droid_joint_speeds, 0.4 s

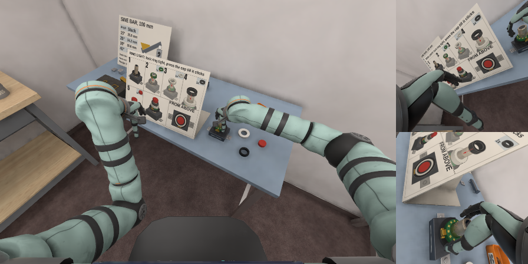R joints 55 38 -61 91 56 -75 75, 545 -102 932, 0 0 -100, 98 21 0, 63, tips 13 2 105, 18 77 105, 3 77 106. L joints 29 -8 6 129 56 -156 62, 432 193 1064, 0 0 -100, -100 0 0, 81, tips 13 10 103, 18 -89 104, 3 -90 105. Torso joints 339. Base. Head 0 50. Camera 91 -1 1462, 61 0 -79, 0 -100 0

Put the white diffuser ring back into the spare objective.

[0.16, 0.13, 0.11, 0.21, 0.32, -0.29, 0.08, 0.16, 0.000, 0.000, 0.000, 0.000, 0.000, 0.000, 0.000, 0.000, 0.000, 0.00, 0.00, 0.00, 0.00, 0.00, 0.00, 0.00, 0.00, 0.000, 0.000, 0.000, 0.000, 0.000, 0.000, 0.000, 0.000, 0.000, 0.000, 0.000, 0.000, 0.000, 0.00, 0.00]
